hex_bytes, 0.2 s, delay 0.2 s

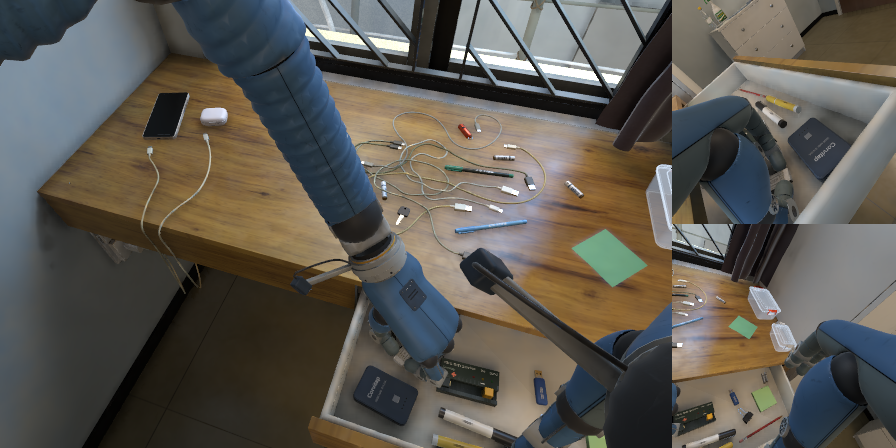R 249 445 109, 0 100 0, 89 0 45, 154, tips 26 -17 196, 37 167 199, 7 168 200, -22 168 194. L 103 777 271, 0 100 0, -75 0 67, 6, tips 30 -51 176, 33 -95 178, 11 -72 101, -19 -69 90. Camera 780, -2 80 59, 100 3 0

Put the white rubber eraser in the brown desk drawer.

801800800800800800000800800800800800800800800800800800800801805721800800800E6280080D7FF7F97E47FF800808864807822869
